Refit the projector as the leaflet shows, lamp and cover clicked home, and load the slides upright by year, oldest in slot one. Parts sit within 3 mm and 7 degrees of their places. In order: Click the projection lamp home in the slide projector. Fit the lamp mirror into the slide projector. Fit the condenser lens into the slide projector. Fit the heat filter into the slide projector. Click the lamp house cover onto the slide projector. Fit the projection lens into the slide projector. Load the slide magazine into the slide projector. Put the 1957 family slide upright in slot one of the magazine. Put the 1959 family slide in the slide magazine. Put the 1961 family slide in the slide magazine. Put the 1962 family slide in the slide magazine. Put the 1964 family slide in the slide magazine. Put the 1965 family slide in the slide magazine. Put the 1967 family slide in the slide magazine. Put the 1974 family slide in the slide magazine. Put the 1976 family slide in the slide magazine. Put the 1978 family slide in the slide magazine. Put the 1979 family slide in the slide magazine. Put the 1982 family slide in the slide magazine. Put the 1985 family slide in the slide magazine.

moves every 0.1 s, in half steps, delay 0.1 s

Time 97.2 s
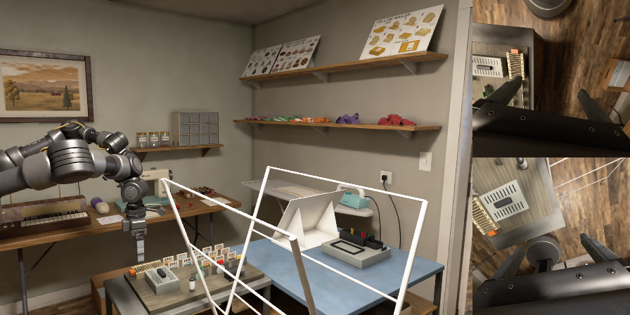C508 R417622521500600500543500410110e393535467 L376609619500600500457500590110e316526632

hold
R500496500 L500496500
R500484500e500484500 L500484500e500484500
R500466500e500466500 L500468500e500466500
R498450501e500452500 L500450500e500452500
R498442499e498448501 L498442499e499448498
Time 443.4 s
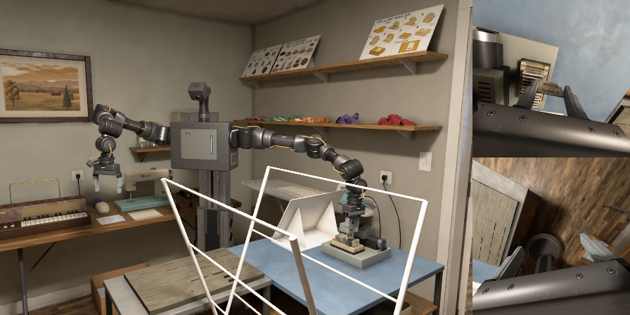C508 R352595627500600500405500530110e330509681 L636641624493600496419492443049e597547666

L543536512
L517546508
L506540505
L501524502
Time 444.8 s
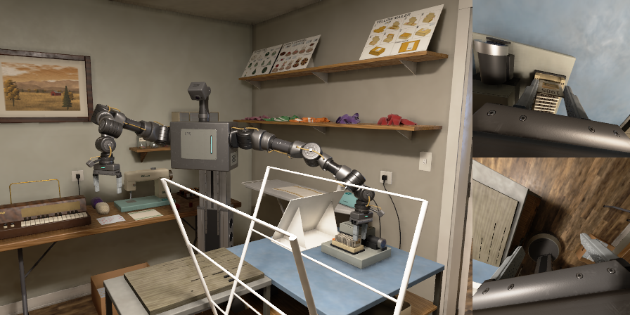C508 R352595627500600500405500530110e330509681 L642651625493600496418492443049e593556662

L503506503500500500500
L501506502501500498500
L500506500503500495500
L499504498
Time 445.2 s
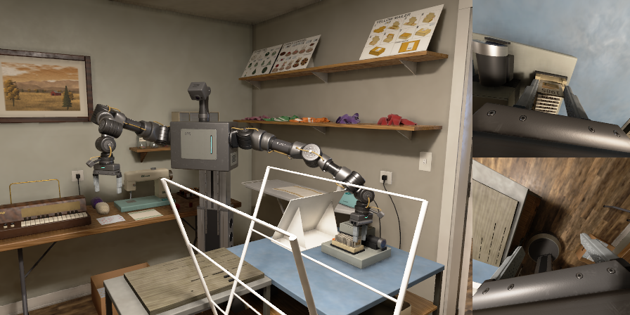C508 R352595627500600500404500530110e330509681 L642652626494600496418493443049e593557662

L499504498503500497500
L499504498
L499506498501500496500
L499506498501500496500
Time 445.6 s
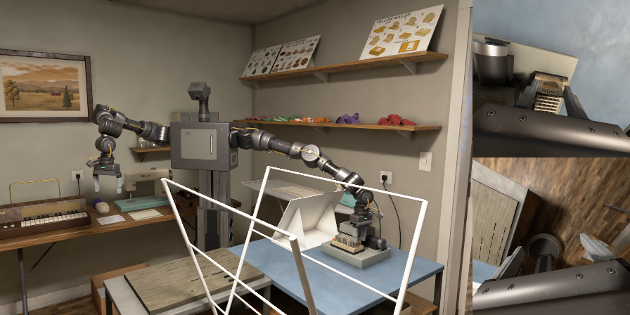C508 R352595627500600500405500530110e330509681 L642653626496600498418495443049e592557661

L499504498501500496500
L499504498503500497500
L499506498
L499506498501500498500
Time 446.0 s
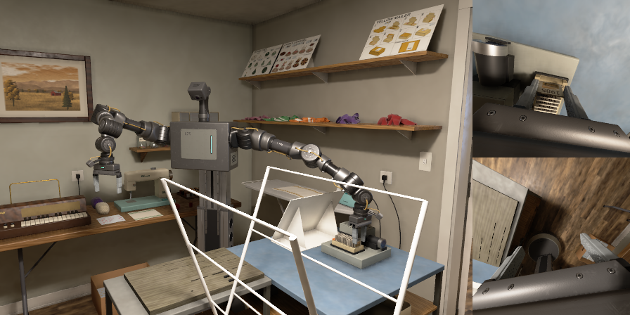C508 R352595627500600500405500530110e330509681 L642654625498600500418499443049e591558660

L500508500
L500510500
L500512500
L500510500
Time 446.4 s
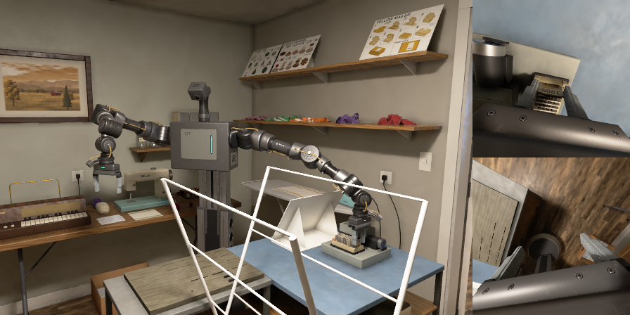C508 R352595627500600500405500530110e330509681 L642656625499600500418499443049e591559660

L500506500
hold
hold
L499500498500500500510
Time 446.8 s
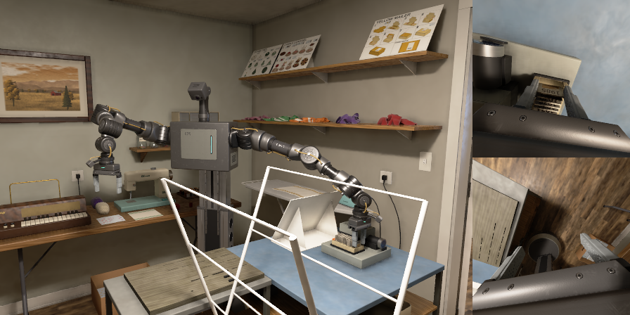C508 R352595627500600500405500530110e330509681 L642657625499600500418499443049e591560660

L499500498500500500507
hold
hold
hold
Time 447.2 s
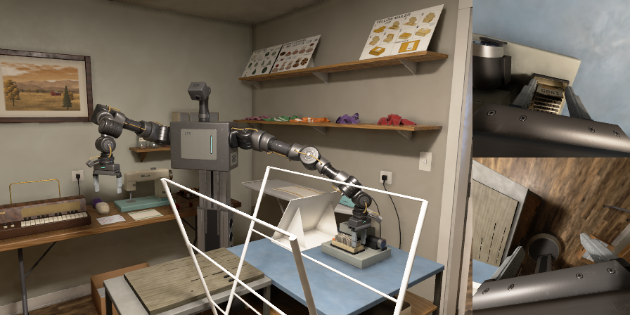C508 R352595627500600500405500530110e330509681 L642657625499600500418499443056e591560660

hold
hold
L500478500500500500524
L500452500
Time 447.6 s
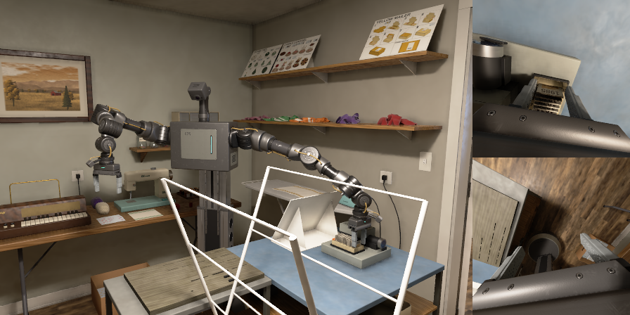C508 R352595627500600500405500530110e330509681 L642656625499600500418499443056e591559660

L501422504
L496406509
L489402520
L479410529
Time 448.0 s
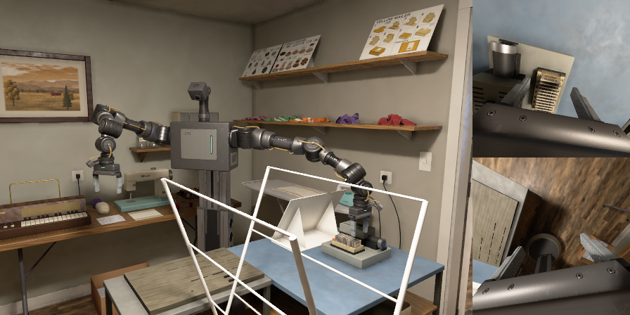C508 R352595627500600500405500530110e330509681 L641641626500600499418500443080e595549663

L478424533
L480436533
L484452525
L489466518
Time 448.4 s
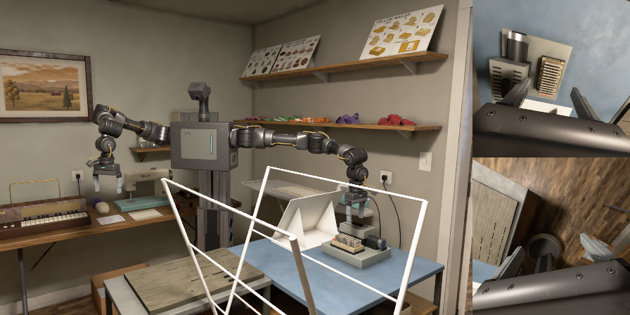C508 R352595627500600500405500530110e330509681 L638627632500600499418499443080e602542677

L492482509
hold
L498498501
hold
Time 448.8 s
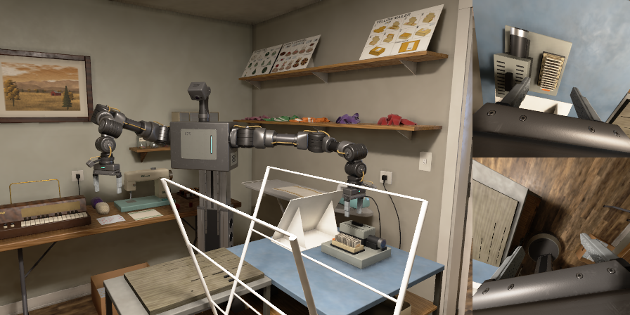C508 R352595627500600500405500530110e330509681 L636623634500600500418499443080e604541682

hold
hold
hold
hold
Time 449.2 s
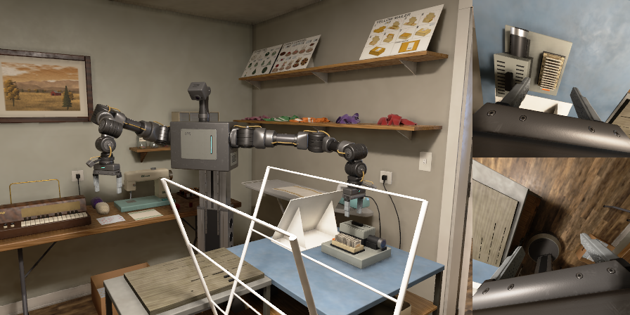C508 R352595627500600500405500530110e330509681 L637623634499600500418499443080e604541682

hold
hold
hold
hold
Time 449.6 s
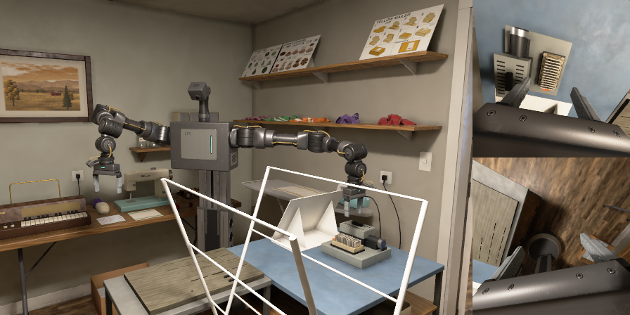C508 R352595627500600500405500530110e330509681 L636623634499600500418499443080e604541682

done
